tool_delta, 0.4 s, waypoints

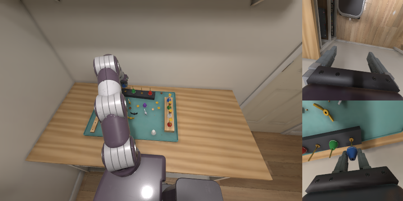R -207 676 680, 5 94 34, -99 0 14, 31. L -468 513 -132, 0 100 0, -7 0 -100, 94. Base. Head -86 52. Camera 1588, 0 79 61, 100 0 0

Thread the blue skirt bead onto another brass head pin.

R504500510500500500497 B500500500 E501500
